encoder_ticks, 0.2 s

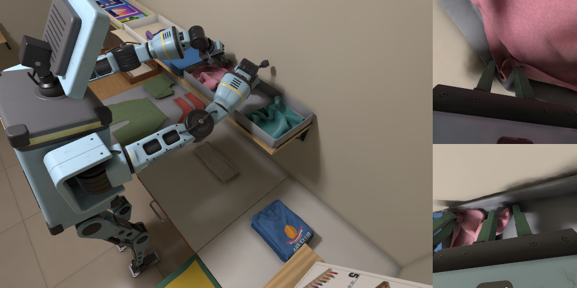R joints 101 10 -58 33 79 -61 -164, 764 -116 1169, 56 47 -68, 16 -87 -47, 30. L joints 106 -5 -68 29 53 -66 -101, 758 50 1185, 67 -6 -74, -51 69 -51, 34. Torso joints 498. Base. Camera 11 -764 1831, 44 49 -75, 77 -64 3
3192,2160,1393,2420,2948,1351,183,30,3258,1996,1278,2376,2651,1294,895,34,498,0,0,2048

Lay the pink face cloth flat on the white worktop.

3193,2152,1393,2406,2948,1355,177,30,3257,1994,1278,2372,2651,1297,894,34,498,0,0,2048
